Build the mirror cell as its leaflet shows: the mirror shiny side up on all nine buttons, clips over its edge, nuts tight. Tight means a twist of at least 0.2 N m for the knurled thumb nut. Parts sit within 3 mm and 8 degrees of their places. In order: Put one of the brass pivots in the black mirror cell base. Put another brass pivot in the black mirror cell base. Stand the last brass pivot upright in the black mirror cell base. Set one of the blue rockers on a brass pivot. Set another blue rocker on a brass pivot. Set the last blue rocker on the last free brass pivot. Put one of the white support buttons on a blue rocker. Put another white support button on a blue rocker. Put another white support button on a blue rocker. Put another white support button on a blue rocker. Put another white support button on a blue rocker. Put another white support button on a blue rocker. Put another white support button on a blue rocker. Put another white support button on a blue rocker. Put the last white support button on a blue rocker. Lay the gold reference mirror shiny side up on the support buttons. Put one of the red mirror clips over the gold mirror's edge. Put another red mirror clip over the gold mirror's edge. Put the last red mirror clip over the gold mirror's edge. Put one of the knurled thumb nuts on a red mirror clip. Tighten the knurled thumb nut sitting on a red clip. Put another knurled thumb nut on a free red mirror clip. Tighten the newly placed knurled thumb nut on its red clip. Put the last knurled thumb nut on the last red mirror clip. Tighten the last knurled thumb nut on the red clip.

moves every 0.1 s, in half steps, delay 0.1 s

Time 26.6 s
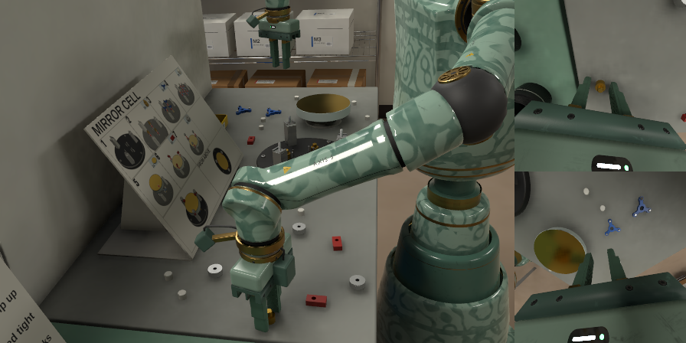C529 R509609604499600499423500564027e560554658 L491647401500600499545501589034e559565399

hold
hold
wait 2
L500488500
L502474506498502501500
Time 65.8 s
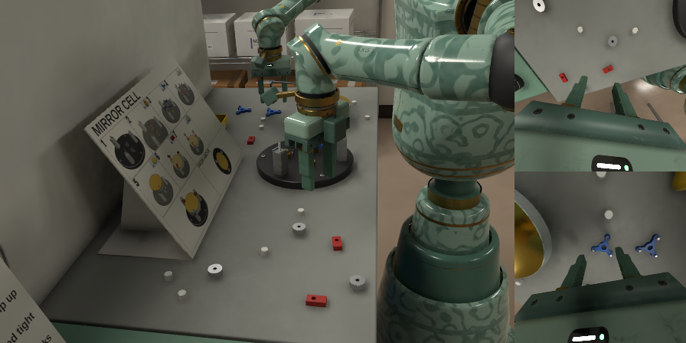C529 R503636609500600498400500509054e555561655 L517611443499600500569501572046e571552393

R504520499
R503530500
R500532500
R500530500
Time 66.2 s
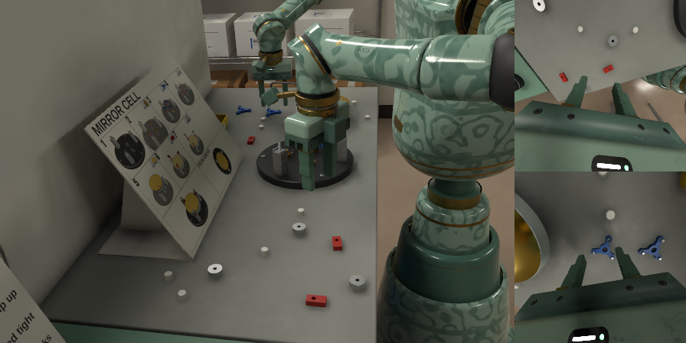C529 R503639609500600499400500509054e554563655 L517611443499600500569501572046e571552393

R500522500
R503512500
hold
R500500500
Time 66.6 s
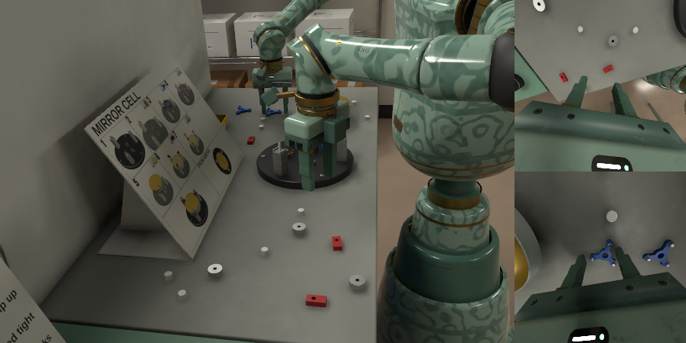C529 R503644609500600499400500509054e553565654 L517611443499600499569501572046e571552393

R500500500501500502460
R500500500501500502460
R501498502500500500460
hold
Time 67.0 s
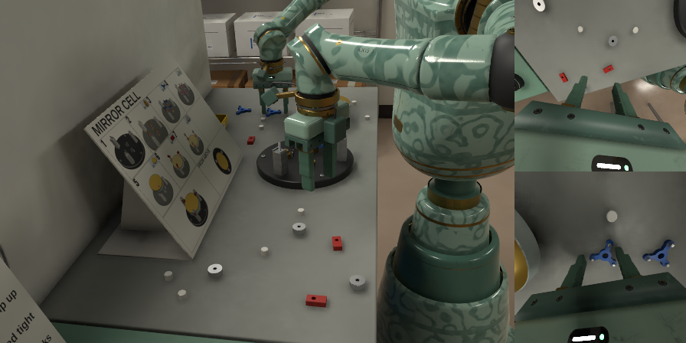C529 R503645609499600499400499509054e553565654 L517611443499600499569501572046e571552393

hold
R500500500500500500460
R500500500500500500490
R500500500500500500490
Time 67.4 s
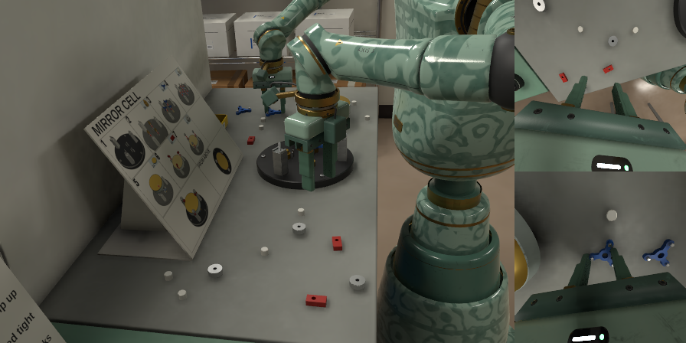C529 R503644609500600499400500509037e553565654 L517611443499600499569501572046e571552393

R500500500500500500490
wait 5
R500488500
R502472499
R501446492
R503428479
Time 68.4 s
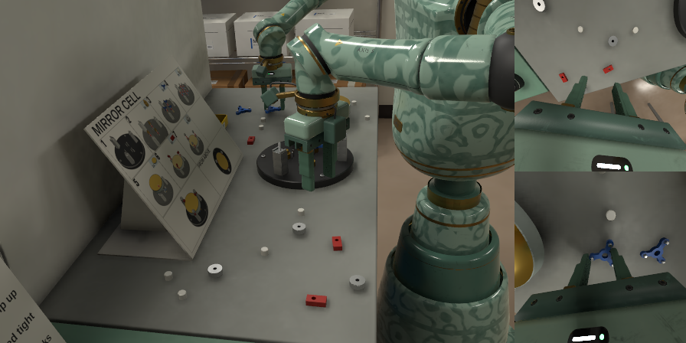C529 R503641609499600499400499509037e554564655 L517611443499600499569501572046e571552393

R502422449500502500500e484472493
R504428419e460472476
R508444393500504500500
R511464382
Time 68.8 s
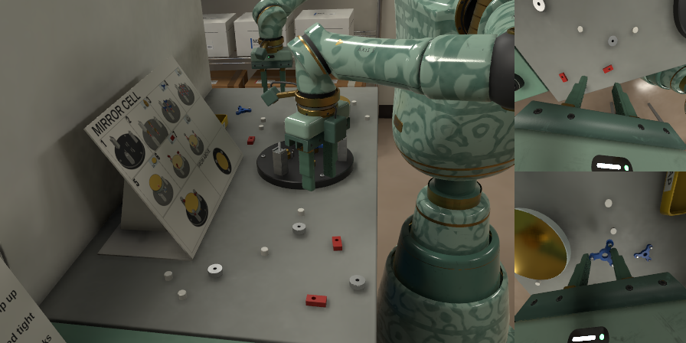C529 R504625596499600499401499510037e551558653 L517611443499600499569501572046e571552393

R513476378499504498500
R513482380499504498500
R512482379
R508482377498504501500
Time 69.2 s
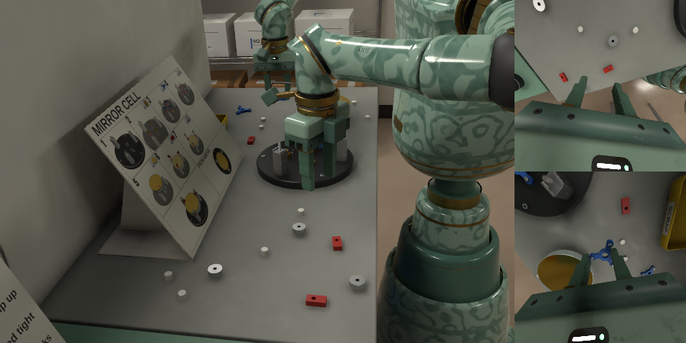C529 R506621571499600499401500513037e536558640 L517611443499600499569501572046e571552393

R508482377
R507484380498504501500
R510490380
R509502379500504500500
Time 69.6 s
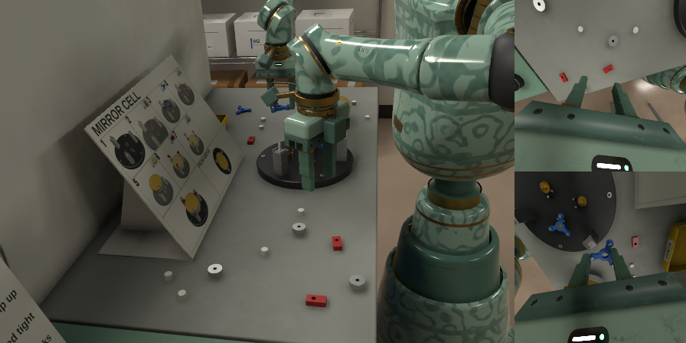C529 R507617545499600499401499516037e522558621 L517611443499600499569501572046e571552393

R509530397
R507554424498502501500
R505560459
R501552486
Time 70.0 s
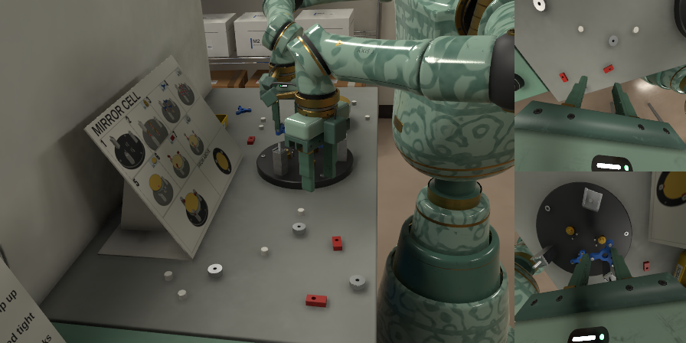C529 R509624525499600500402499518037e516562600 L517612442499600499569501572046e571552393

R498538501
R498528504
R500514503
hold
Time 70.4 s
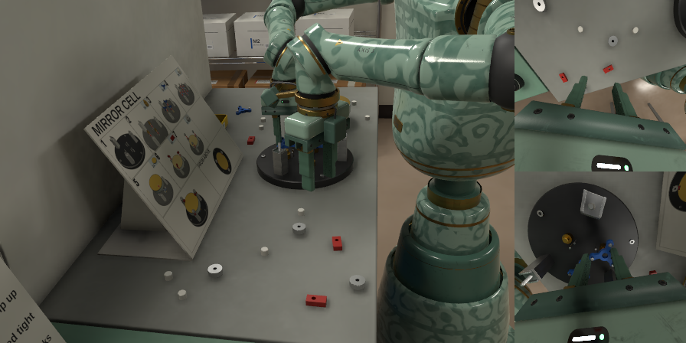C529 R509632525499600499402499518037e516568598 L517611443499600499569501572046e571552393

hold
R500500500
R500502500500498500500
R501504502500496500500
R503506503500494500500
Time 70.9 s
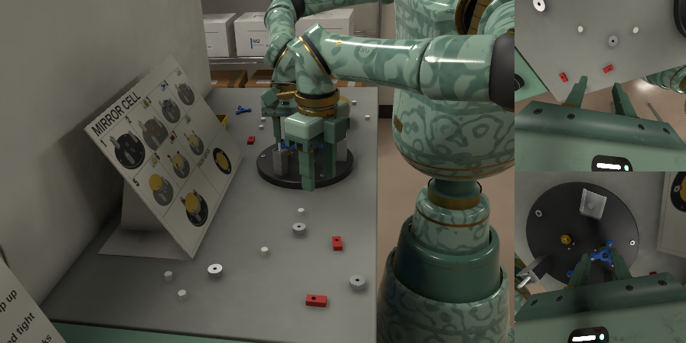C529 R509633525499600499401499517037e516568598 L517611443499600500569501572046e571552393

R503508503
R503508503500498500500
R501508502500498500500
R503508500
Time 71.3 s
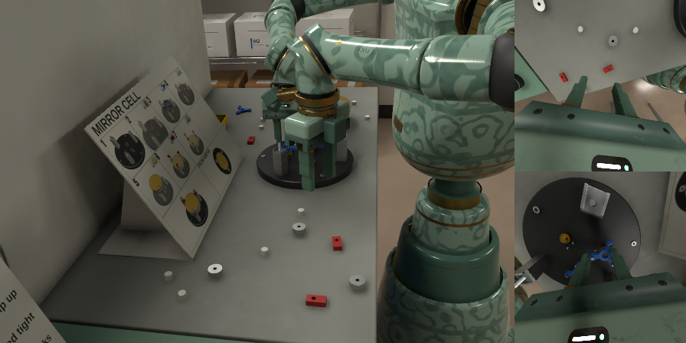C529 R509634526499600499401499514037e517569598 L517611443499600500569501572046e571552393

R502508499
R500508500
R501508502
R501504502
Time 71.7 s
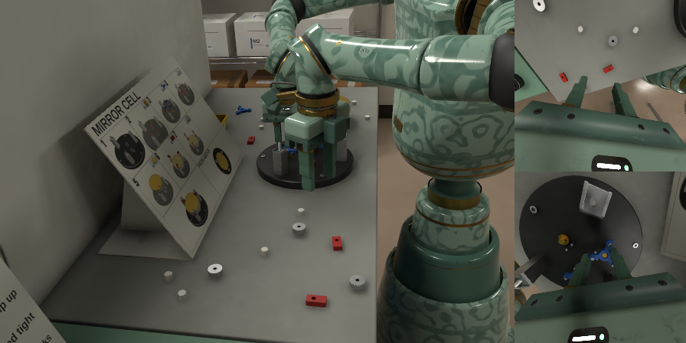C529 R509636526499600499401499514037e517570598 L517611443499600500569501572046e571552393

hold
hold
R501500502500500500514
R501500502500500500509
hold
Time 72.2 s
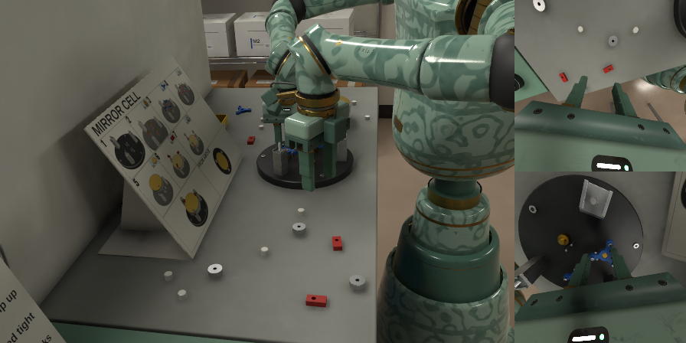C529 R509637526499600499401499514037e517570598 L517611443499600500569501572046e571552393

hold
R500492500
R500480500
R497458505500502500500
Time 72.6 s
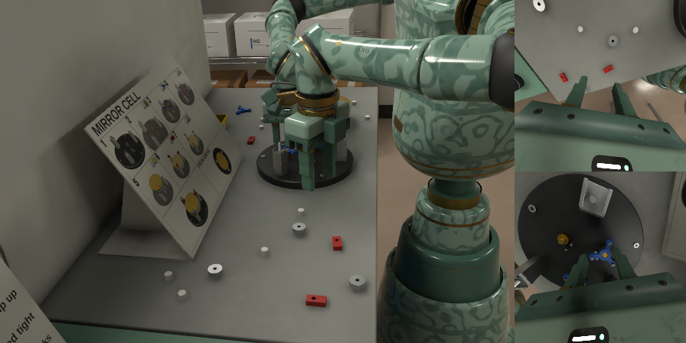C529 R509636526499600499401499514046e517570598 L517611443499600500569501572046e571552393

R492432512500504500500
R471422534500512500500
R446436563500524500500
R428464588500532500505
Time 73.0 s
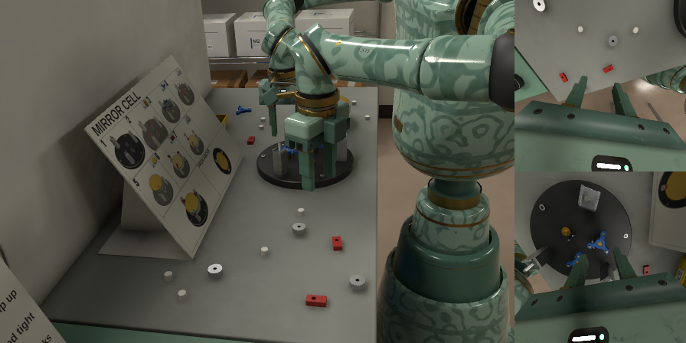C529 R507624529499600499402499518046e516562602 L517611443499600500569501572046e571552393

R421490599500536500500
R424508606502538499500
R430514610502538499500
R439516615500538500500
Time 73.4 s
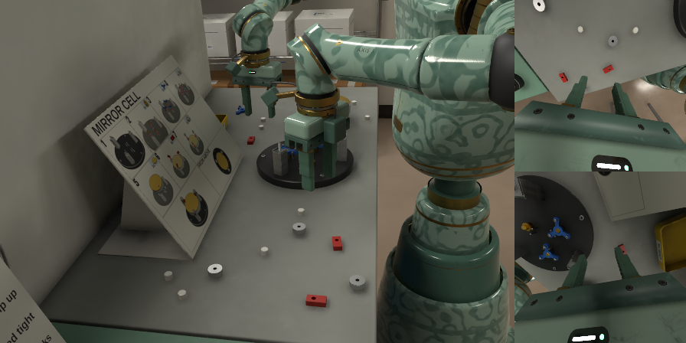C529 R491620549499600499409499542051e520559616 L517611443499600500569501572046e571552393

R449516620501538502500
R460516624501538502500
R471516625501538502500
R483516628500538500504
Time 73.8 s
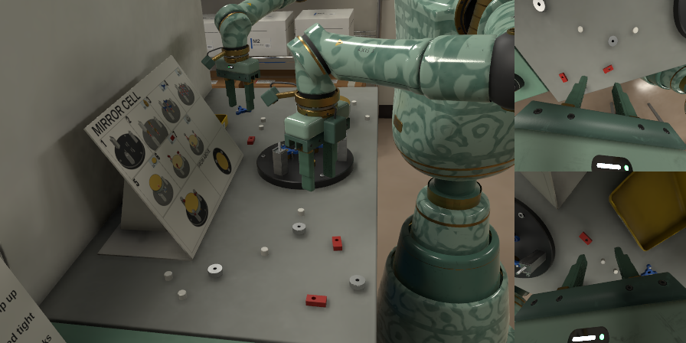C529 R479624574499600499424500565051e527561629 L517611443499600500569501572046e571552393

R494516632500538500500
R501516627501536502500
R501518618501534502500
R501522602500530500500
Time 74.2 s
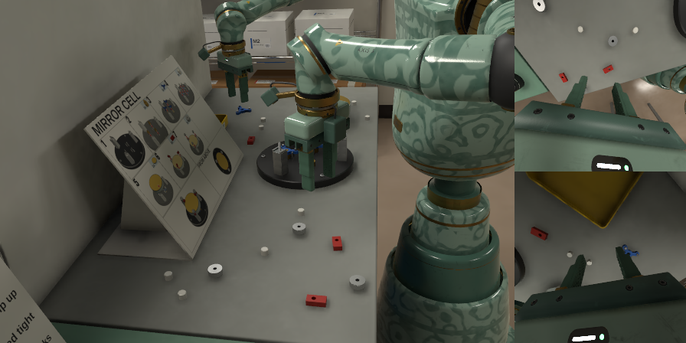C529 R476628601498600499444500583055e537562641 L517611443499600500569501572046e571552393

R500524578500522500500
R501526551502514499500
R502528527503506500503
R503522510
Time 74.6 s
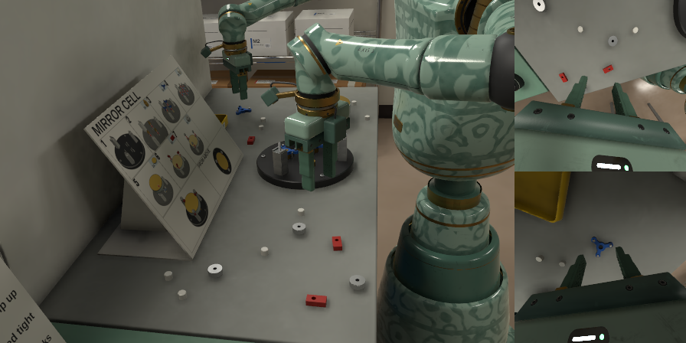C529 R476633618499600499459500591055e543564646 L517611443499600500569501572046e571552393

R501510502500500500496
hold
hold
hold
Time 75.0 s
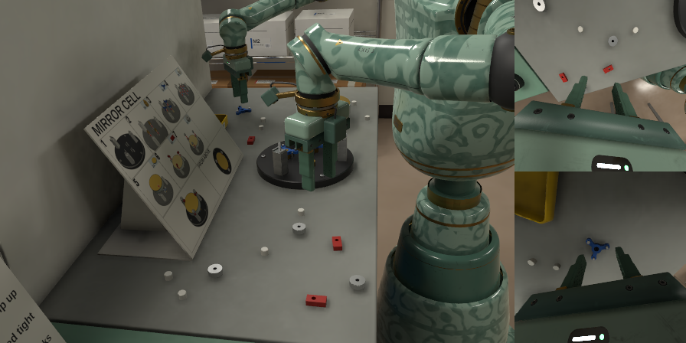C529 R476636620499600500460500592054e543566646 L517611443499600499569501572046e571552393

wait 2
R501510502
R500520503501500502500
R500528503
R501532504
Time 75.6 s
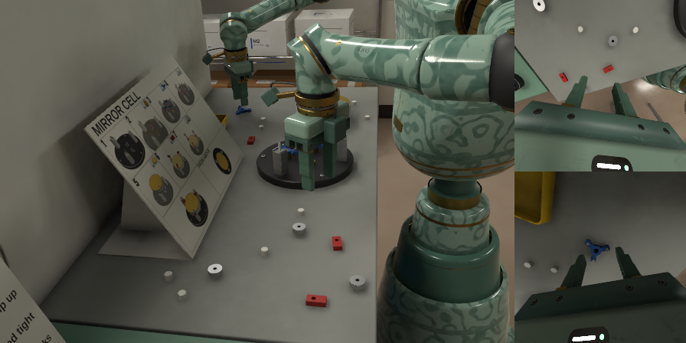C529 R476639620498600500460499592054e543566646 L517611443499600499569501572046e571552393

R503528503
R501520502
R499510498
hold
